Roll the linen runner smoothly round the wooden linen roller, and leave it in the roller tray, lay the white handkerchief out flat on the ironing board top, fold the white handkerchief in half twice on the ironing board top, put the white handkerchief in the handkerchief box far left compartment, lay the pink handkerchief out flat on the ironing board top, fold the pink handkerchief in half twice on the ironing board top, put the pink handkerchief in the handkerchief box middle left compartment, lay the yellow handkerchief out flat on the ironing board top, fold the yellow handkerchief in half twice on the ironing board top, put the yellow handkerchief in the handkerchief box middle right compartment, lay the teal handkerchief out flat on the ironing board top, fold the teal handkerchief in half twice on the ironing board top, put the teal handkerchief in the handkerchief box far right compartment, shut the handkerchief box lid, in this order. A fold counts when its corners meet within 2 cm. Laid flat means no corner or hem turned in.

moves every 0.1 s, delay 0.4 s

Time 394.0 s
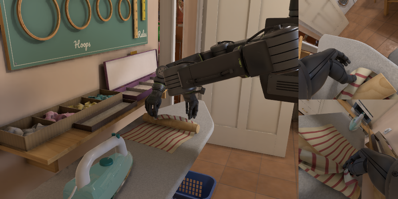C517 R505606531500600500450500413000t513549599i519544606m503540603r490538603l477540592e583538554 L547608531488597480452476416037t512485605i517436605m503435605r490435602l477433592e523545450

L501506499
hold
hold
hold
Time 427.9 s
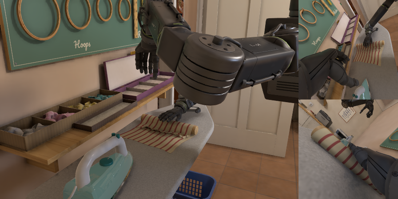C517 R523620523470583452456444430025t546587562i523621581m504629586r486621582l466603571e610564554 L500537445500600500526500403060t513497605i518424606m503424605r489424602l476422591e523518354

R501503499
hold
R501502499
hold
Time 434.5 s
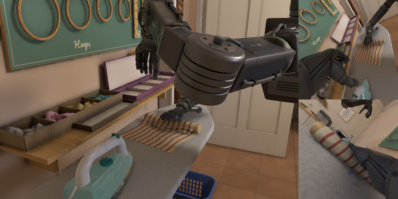C517 R526621528469582452455443431025t547587563i523621581m504629586r486621582l466603571e612566554 L501537445500600500526500403060t513497605i518424606m503424605r489424602l476422591e523518354

R509502512
R508502512
R508502511t501500500
R508502511
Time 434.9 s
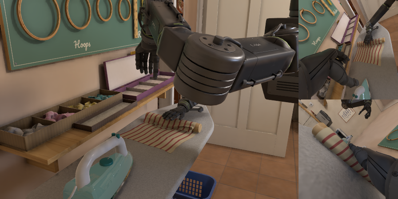C517 R528621531469582452455443431026t546587563i523621581m504629586r486621582l466603571e614566555 L500537445500600500526500403060t513497605i518424606m503424605r489424602l476422591e523518354

R508502511
R508502511
R509501511t501500500
R508501510
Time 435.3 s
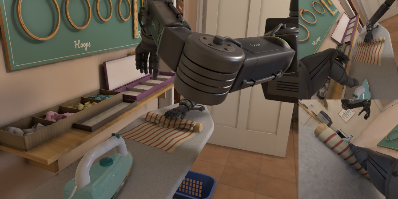C517 R531621535469582452455443431026t546587563i523621581m504629586r486621582l466603571e615565555 L500537445500600500526500403060t513497605i518424606m503424605r489424602l476422591e523518354

Rt501500500
Rt498501500
hold
Rt499501499
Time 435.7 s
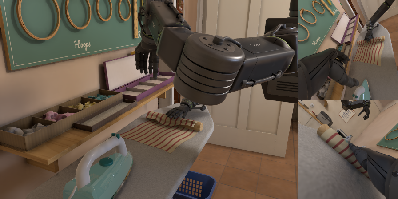C517 R533622538469582452455443431025t547587563i523621581m504629586r486621582l466603571e616565556 L500537445500600500526500403060t513497605i518424606m503424605r489424602l476422591e523518354

hold
hold
R501501500501500500500
R501502500502500499500t501499500
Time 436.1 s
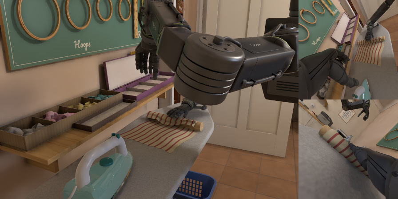C517 R534622540469582452455443431025t546587563i523621581m504629586r486621582l466603571e616565556 L500537445500600500526500403060t513497605i518424606m503424605r489424602l476422591e523518354

R501503501
R502504501503501498500t500500501
hold
R501504500
R500503498l500499502
R499503497i500499500
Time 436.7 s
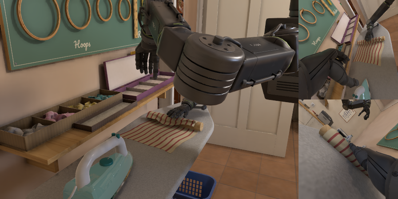C517 R534622540470583454455445430025t547587562i523621581m504629586r486621582l466603571e617564556 L500537445500600500526500403060t513497605i518424606m503424605r489424602l476422591e523518354

R498502496l501498503
R498503495i500498501l501498502
R497503494i500498501
R496503493i500498500
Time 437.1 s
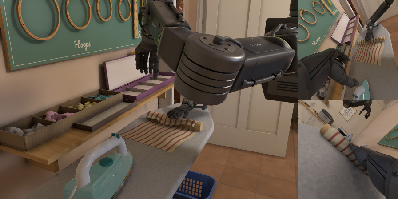C517 R534623540470584455454446429026t546587563i523622580m504629586r486621582l466605570e617564557 L501537445500600500526500403060t513497605i518424606m503424605r489424602l476422591e523518354

R496503492l500497503
R495503490
R494503489i499500500
R493503488i500501501l500497503
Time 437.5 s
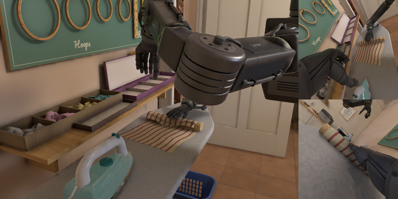C517 R533623539470584455454446430026t546587563i523622580m504629586r486621582l467604570e617565556 L501537445500600500526500403060t513497605i518424606m503424605r489424602l476422591e523518354

R492503487t500499502
R491504486
R491504484
R490504483t500498503
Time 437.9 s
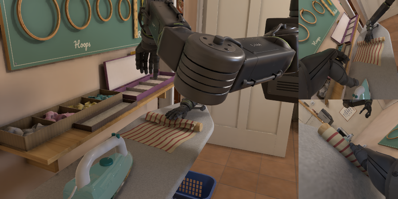C517 R532623537470584455454446430024t547588561i523620580m504629586r486621582l467603571e616565556 L501537445500600500526500403060t513497605i518424606m503424605r489424602l476422591e523518354

R489503482l499500501
R489504481t500498504l500501499
R489504482l500502498
hold
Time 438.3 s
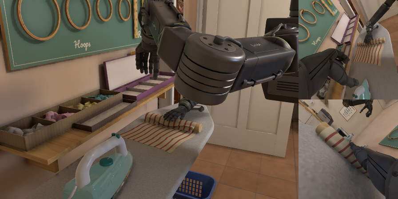C517 R529622533471584455454446430024t547589560i523621581m504629586r486621582l467601573e614566555 L501537445500600500526500403060t513497605i518424606m503424605r489424602l476422591e523518354

Rt499497505 L500501500500499500500
Rt500497505
Rt499497506
Rt499496506
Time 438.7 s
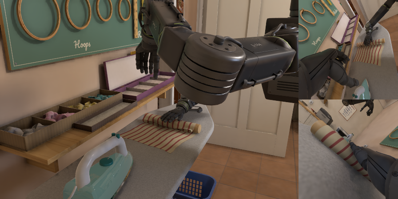C517 R526622527471584454453446430023t547589559i523621582m504629586r486621582l467602573e612567553 L501537445500600500526500403060t513497605i518424606m503424605r489424602l476422591e523518354

Rt499496507
R500507499t499496507
hold
hold
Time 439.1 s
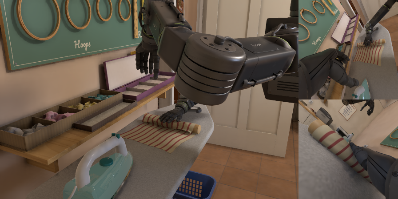C517 R525622526471584455453446430024t547588560i523621582m504629586r486621582l467603572e612567553 L501537445500600500527500404060t513497605i518424606m503424605r489424602l476422591e523518354

hold
hold
hold
hold
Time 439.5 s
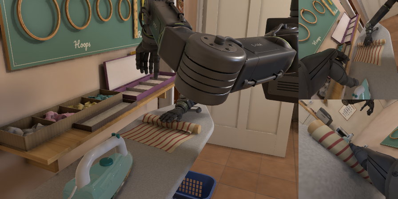C517 R525621526471584455453446430025t547587562i523621582m504629586r486621582l467603572e612567553 L501537445500600500527500404060t513497605i518424606m503424605r489424602l476422591e523518354

hold
hold
hold
hold
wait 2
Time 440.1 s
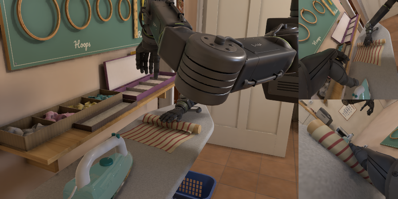C517 R525621526471584455453446430025t547587563i523621582m504629586r486621582l467603572e612567553 L501537445500600500527500404060t513497605i518424606m503424605r489424602l476422591e523518354

hold
hold
hold
hold
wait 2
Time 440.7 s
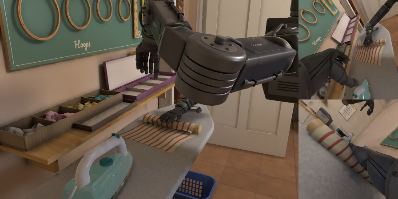C517 R525621526471584455453446430025t547587563i523621582m504629586r486621582l467603572e612567553 L501537445500600500527500404060t513497605i518424606m503424605r489424602l476422591e523518354

hold
hold
hold
hold
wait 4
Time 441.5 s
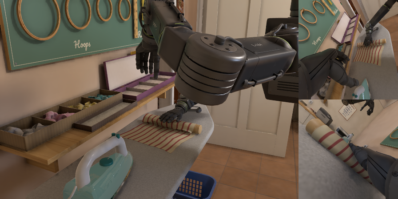C517 R525621526471584455453446430025t547587563i523621582m504629586r486621582l467603572e612567553 L501537445500600500527500404060t513497605i518424606m503424605r489424602l476422591e523518354

hold
hold
hold
hold
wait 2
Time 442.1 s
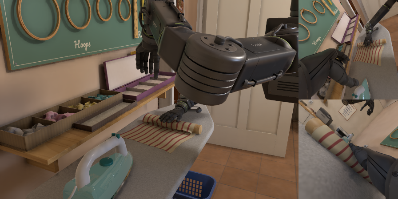C517 R525621526471584455453446430025t547587563i523621582m504629586r486621582l467603572e612567553 L501537445500600500527500404060t513497605i518424606m503424605r489424602l476422591e523518354

hold
hold
hold
hold
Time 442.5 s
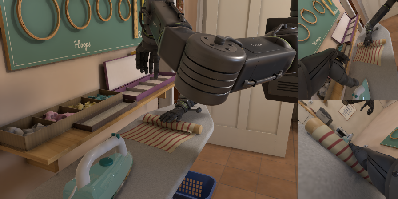C517 R525621526471584455453446430025t547587563i523621582m504629586r486621582l467603572e612567553 L501537445500600500527500404060t513497605i518424606m503424605r489424602l476422591e523518354

hold
hold
hold
Rt499498504
hold
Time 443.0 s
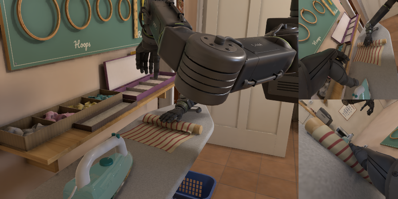C517 R525621526471584455453446430025t547587563i523621582m504629586r486621582l467603572e612567553 L501537445500600500527500404060t513497605i518424606m503424605r489424602l476422591e523518354

hold
Rt499497505
R498506497t500497505
R496505493t500497505
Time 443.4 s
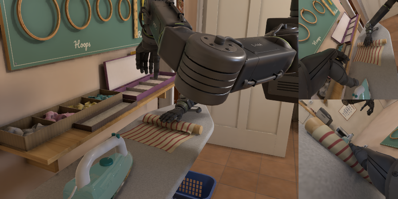C517 R525621526471584455453446430025t547587563i523621582m504629586r486621582l467603572e612567553 L501537445500600500527500404060t513497605i518424606m503424605r489424602l476422591e523518354

R494504489
R492504487
R491504487t501497504
R491504487t501497504
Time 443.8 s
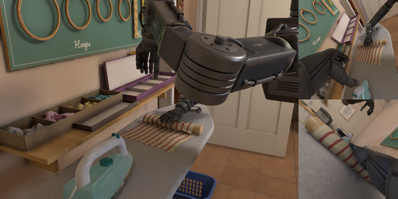C517 R525622526471584455453446430025t547588562i523621582m504629586r486621582l467603572e612567553 L501537445500600500527500404060t513497605i518424606m503424605r489424602l476422591e523518354

R492504487
R492504487t499498504
R492504486t499498503
R492504486
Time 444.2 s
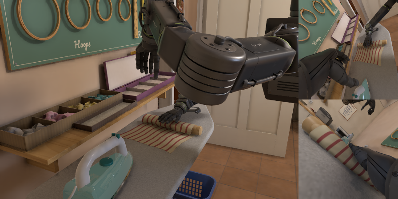C517 R523621522471584455453446430025t547587563i523621582m504629586r486621582l467603572e611567552 L501537445500600500527500404060t513497605i518424606m503424605r489424602l476422591e523518354

R492504486501500500500
R492504486
R493504486t501499501
R493504486501500501500t501500500
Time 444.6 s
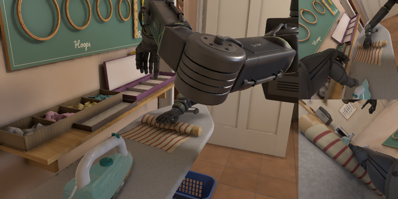C517 R520620519471585455453447430026t547586565i523621582m504629586r486621582l467603572e609568551 L501537445500600500527500404060t513497605i518424606m503424605r489424602l476422591e523518354

R495504489
R497504493t501500499
Rt501501498
hold
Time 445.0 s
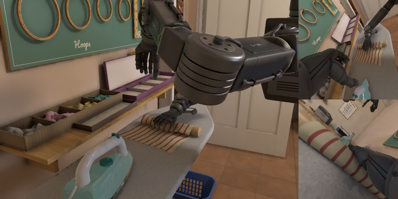C517 R517620515472585456453447429027t545585566i523621582m504629586r486621582l467603572e607568550 L501537445500600500527500404060t513497605i518424606m503424605r489424602l476422591e523518354

Rt501501498
Rt500501498
Rt501501497 L501502501t500499500i500501500m500502500r500501500l500502501
R501502499t501501498 L508511507t500496500i500504500m500504500r500505500l500504501
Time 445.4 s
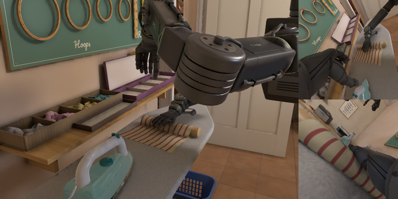C517 R516620512472585456453448429026t546586565i523621582m504629586r486621582l467603572e606568549 L501537445500600500527500404060t513497605i518424606m503424605r489424602l476422591e523518354

R501500499 L518523514m500505500l500505501
R502499499 L525534521t500496500i500504500m500505500r500505500l500505500
R501497501499500501500 L529540525t500495500i500505500m500505500r500505500l500504500
R501496501 L530543526t500491500m500505500r500505500l500504500
